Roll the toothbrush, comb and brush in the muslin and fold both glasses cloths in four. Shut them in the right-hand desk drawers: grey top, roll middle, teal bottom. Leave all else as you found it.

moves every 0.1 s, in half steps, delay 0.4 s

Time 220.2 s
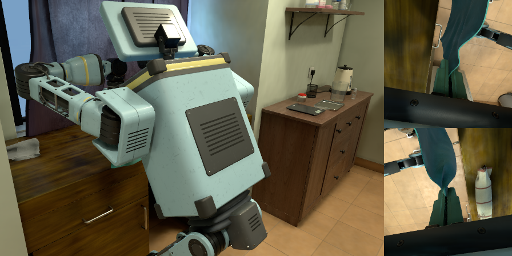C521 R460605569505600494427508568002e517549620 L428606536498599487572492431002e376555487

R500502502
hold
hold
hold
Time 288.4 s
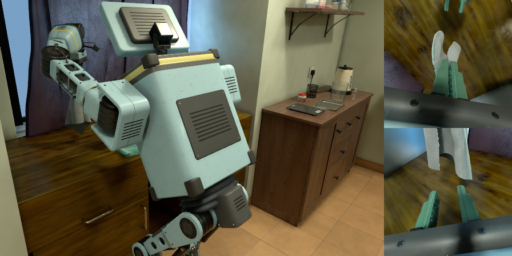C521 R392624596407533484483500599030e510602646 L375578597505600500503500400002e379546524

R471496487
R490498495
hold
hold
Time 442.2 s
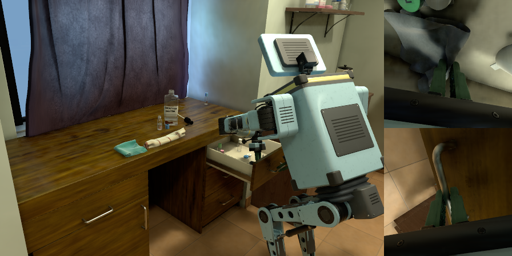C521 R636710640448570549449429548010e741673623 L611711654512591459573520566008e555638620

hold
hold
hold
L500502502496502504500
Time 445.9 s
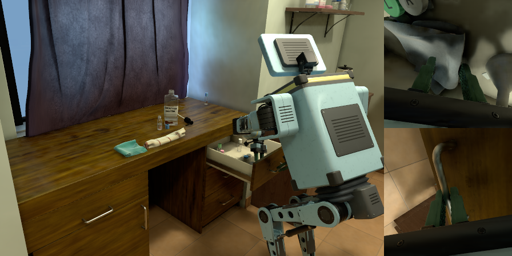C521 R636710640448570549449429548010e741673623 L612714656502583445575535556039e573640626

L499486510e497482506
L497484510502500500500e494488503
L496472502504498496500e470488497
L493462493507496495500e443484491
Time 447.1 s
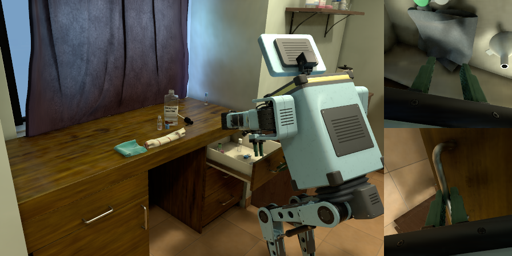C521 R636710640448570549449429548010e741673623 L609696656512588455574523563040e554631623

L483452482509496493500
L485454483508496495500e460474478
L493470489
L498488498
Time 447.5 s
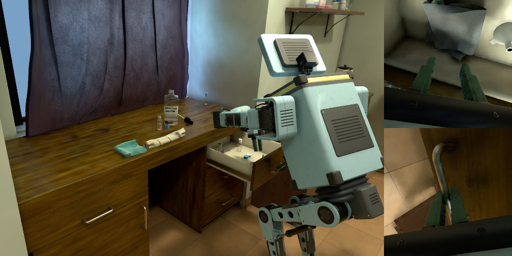C521 R636710640448570549449429548010e741673623 L606685653517591463572515568040e543627619

L500500500
hold
L500504500500500498496
L508520501500498496500
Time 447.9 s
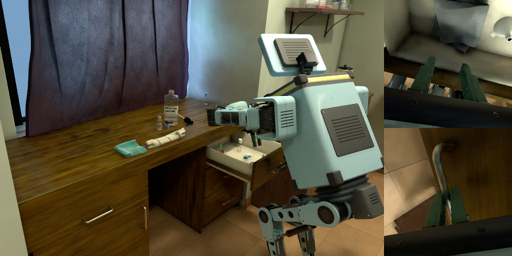C521 R636710640448570548449429548010e741673623 L604679650520592467571510569040e537623616

L518538500501498494496
L522546502499498494496
L520546504499498494500
L522546502501498492496
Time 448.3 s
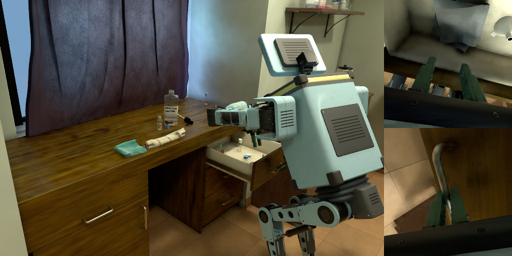C521 R636710640448570548449429548010e741673624 L605680650521592467571509570036e537624615

L520546500501498492500
L520544502501496492496
L522544502501496492500
L522544502501498492496
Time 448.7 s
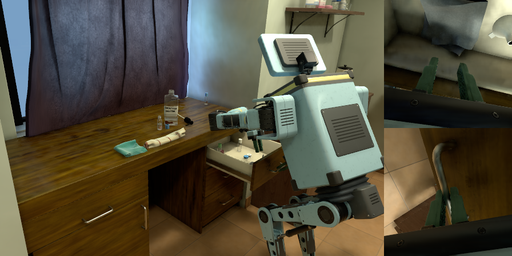C521 R636710640448570548449429548010e741673623 L609690651526590466570506571028e541631615

L520544504501498492500
L512536501500498496496e510516499
L506528497e506508501
L502524496500500500496
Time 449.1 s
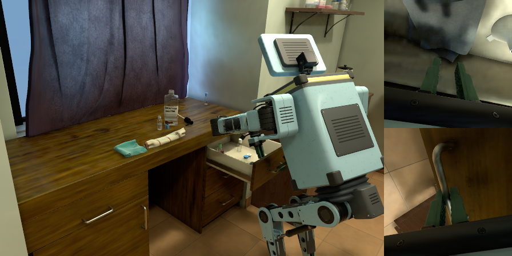C521 R636710640448570548449429548010e741673623 L614700651532589467569502572020e544638614

L500524496
L500524496500500500497
L503522494
L501516494500500500497
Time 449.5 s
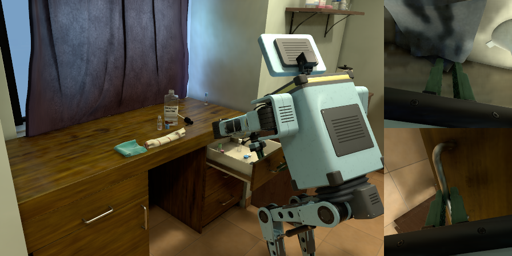C521 R636710640448570548449429548010e741673623 L616707651534588467569501573012e546641613

L498510498
L496508498500500500497
L498508498
L496508498
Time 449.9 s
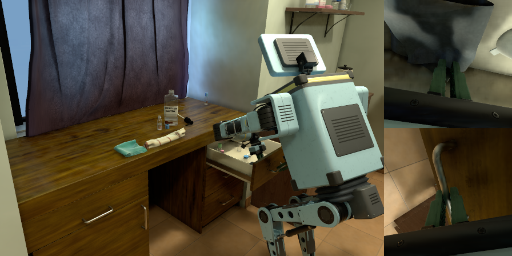C521 R636710640448570548449429548010e741673623 L616711650534588467569501573001e547643612

L496508498
L496508498
L496508496
L495506493
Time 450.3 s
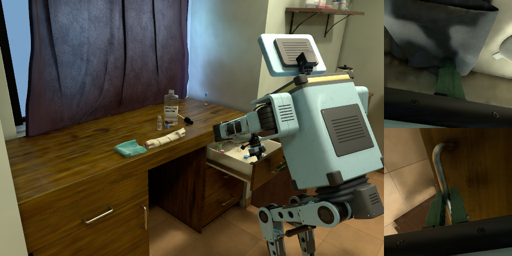C521 R636710640448570548449429548010e741673623 L615713649534588467569500573000e546644612

L495502493
L493500493
L491500493
L491500493
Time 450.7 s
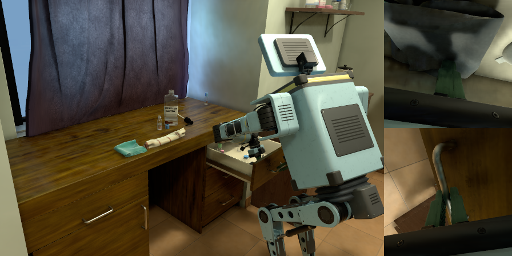C521 R636710640448570548449429548010e741673623 L614714648534588467569500573000e546645611

L493500493
L493500491
L493500491
L493500493
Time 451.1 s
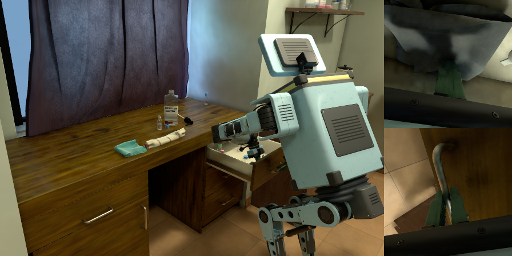C521 R636710640448570548449429548010e741673623 L613714647534588467569500573000e544645609

L493500493
L494500495
hold
hold
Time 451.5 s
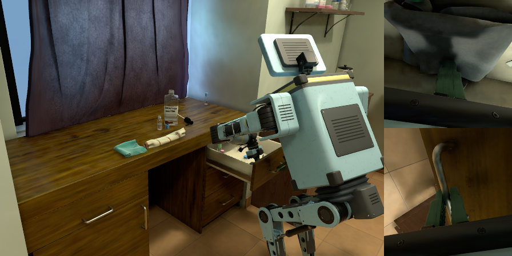C521 R636710640448570548449429548010e741673623 L611714645534588467569500573000e542645608

L498490500
L496482500
L496478500
L496480500
L498478500e490484503
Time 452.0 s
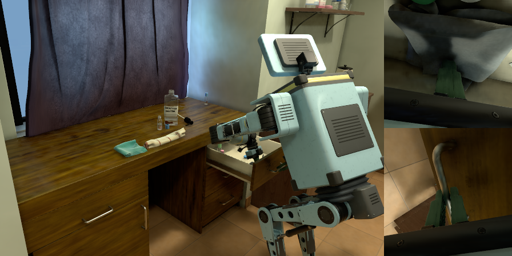C521 R636710640448570548449429548010e741673623 L610713644534588467569501573000e541644607

L496474500502500500500
L492462505504500502500
L485448509503500506500
L485440511505500507500
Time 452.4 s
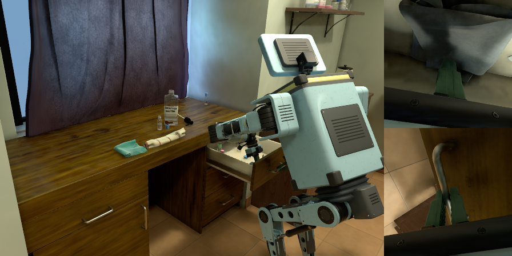C521 R636710640448570548449429548010e741673623 L610709644534588467569500573000e539642608

L485440511505500507500
L483440513505500507500
L483438515507500507500e485456509
L483434515507500509500
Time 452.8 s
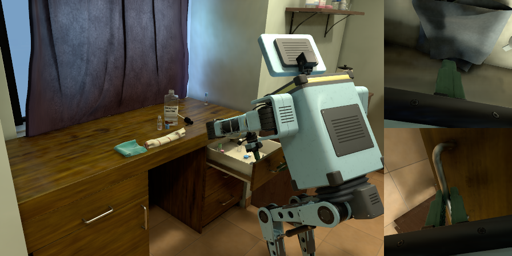C521 R636710640448570548449429548010e741673623 L607698646531590470569500573000e536636608

L480428516509500511500
L478424516509500511500
L479422514511500511500
L479424512511500511500
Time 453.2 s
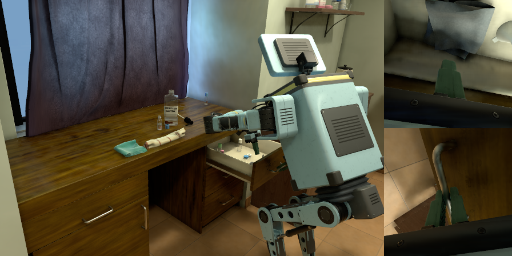C521 R636710640448570548449429548010e741673624 L604687648527593475569500573000e532627610

L481430512509500511500
L487456509
L496484504502502502500
hold
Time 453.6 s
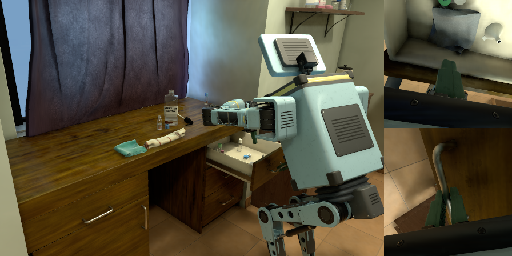C521 R636710640448570548449429548010e741673624 L599670651519597482568500573000e530617611

hold
R498504504
R489504511
R478504520
